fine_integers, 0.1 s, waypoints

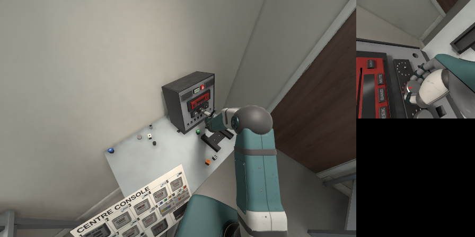R 678 336 164, 53 84 -9, 61 -45 -65, 28, tips 15 26 124, 21 67 125, 4 69 125. Base. Head 27 48. Camera 10 207 789, 60 30 -74, 45 -89 0
67777,33589,16380,-17570,-2566,-10558,2765,1506,2555,12404,2094,6739,12497,366,6901,12456,0,0,0,4648,8322

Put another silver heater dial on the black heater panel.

67986,34089,16270,-17519,-2541,-10677,1317,1491,2804,12361,2101,6597,12448,415,6860,12444,8,1,7,4760,8339
